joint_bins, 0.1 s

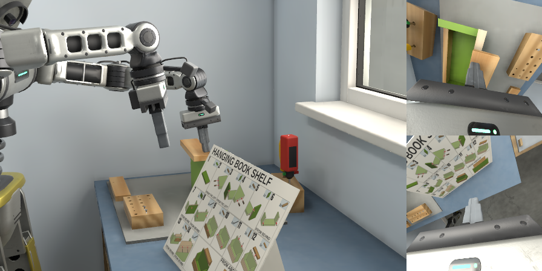R joints 123 60 -116 96 -80 83 34, 479 -330 351, 18 0 -98, 0 -100 0, 0. L joints 75 34 -75 73 71 -86 139, 569 215 200, 15 1 -99, -97 -21 -14, 0. Torso joints 486. Base. Camera 550 -1457 613, 1 98 -22, 100 -1 -3

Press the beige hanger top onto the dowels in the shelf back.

128 128 128 128 128 128 128 0 128 128 128 128 128 128 128 0 128 128 128 128
